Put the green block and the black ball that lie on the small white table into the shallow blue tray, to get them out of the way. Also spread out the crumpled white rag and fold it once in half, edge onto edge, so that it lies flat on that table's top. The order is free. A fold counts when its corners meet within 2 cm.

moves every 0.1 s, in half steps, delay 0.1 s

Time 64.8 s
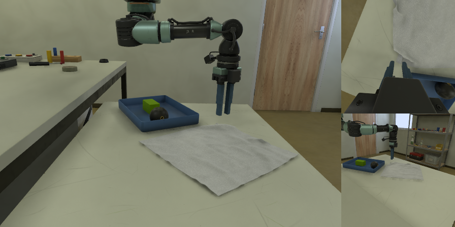C518 R544566444500600500411500455022e470505458

R494536503500524500500
R494526503500516500500
R496518502500508498500
R498514500500504498500
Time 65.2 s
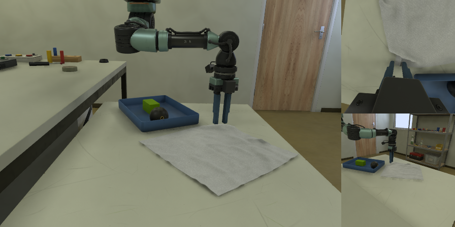C518 R543572445500600500405500467022e468509458

R500514500
hold
hold
R500506500500500502490
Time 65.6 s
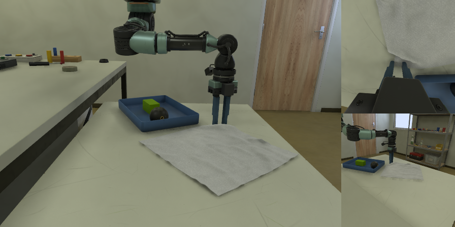C518 R543574445501600500405500468022e468510458

R500506500500500500490
R500506502500498500492e500492498
R500506502502498500494e500492498
R502506502502500500500e500500500
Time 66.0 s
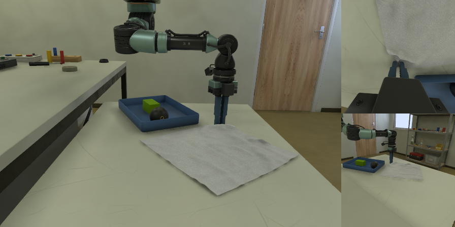C518 R543574445500600500405500468004e468508458

R502506502500500500495e500506502
hold
hold
hold
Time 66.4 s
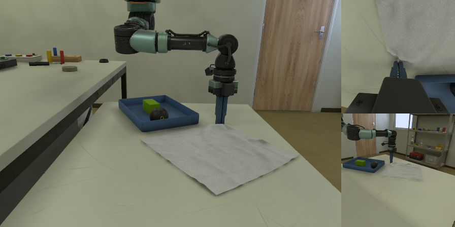C518 R543574445500600500405500468002e469509458

hold
R491490507502490500500
R481472512502480498500
R475454511502474498500
R471444508504470498500
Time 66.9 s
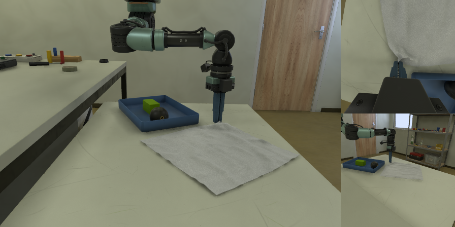C518 R540570447501600500409501459002e466508458

R464436488503478496500
R460430469503490496500e460466503
R460432457503496496500e470462502
R459436449503498496500
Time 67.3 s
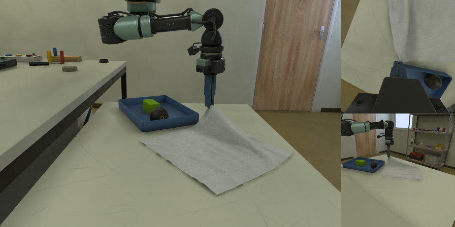C518 R531553441505600503415506447002e456500459

R453440448505498495500
R447446446505498493500
R443458447505498493500
R437468446505496493500
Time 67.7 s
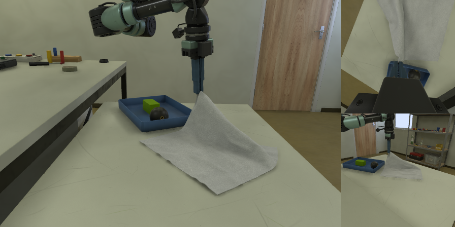C518 R521542431509599507416511446002e451496460

R433488446505496493500e467498508
R429510449505498491500e465506513
R430532455503498492500e467518512
R432546458503496494500e473524512
